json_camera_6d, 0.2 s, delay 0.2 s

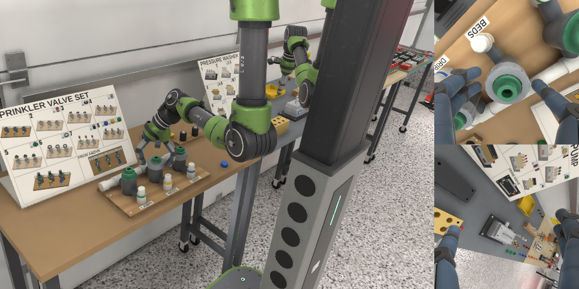R 274 -308 1640, -15 25 96, 0 -97 25, 126, tips 0 -75 146, 12 74 147, -12 74 147. L -208 59 1252, -10 86 51, -99 -4 -12, 69, tips 0 44 145, 12 -42 146, -12 -42 146. Camera 792, 11 -86 -50
{"right": {"position": [0.274, -0.308, 1.640], "rotation": [-0.988, -0.037, -0.149, -0.001, -0.969, 0.248], "gripper": 0.126, "thumb": [0.000, -0.075, 0.146], "index": [0.012, 0.074, 0.147], "middle": [-0.012, 0.074, 0.147]}, "left": {"position": [-0.208, 0.059, 1.252], "rotation": [0.082, 0.513, -0.854, -0.992, -0.043, -0.121], "gripper": 0.069, "thumb": [0.000, 0.044, 0.145], "index": [0.012, -0.042, 0.146], "middle": [-0.012, -0.042, 0.146]}}

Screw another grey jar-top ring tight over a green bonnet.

{"right": {"position": [0.274, -0.308, 1.640], "rotation": [-0.988, -0.038, -0.150, -0.001, -0.969, 0.249], "gripper": 0.126, "thumb": [0.000, -0.075, 0.146], "index": [0.012, 0.074, 0.147], "middle": [-0.012, 0.074, 0.147]}, "left": {"position": [-0.209, 0.057, 1.253], "rotation": [0.817, 0.362, -0.449, -0.567, 0.358, -0.742], "gripper": 0.069, "thumb": [0.000, 0.043, 0.145], "index": [0.012, -0.042, 0.147], "middle": [-0.012, -0.042, 0.146]}}
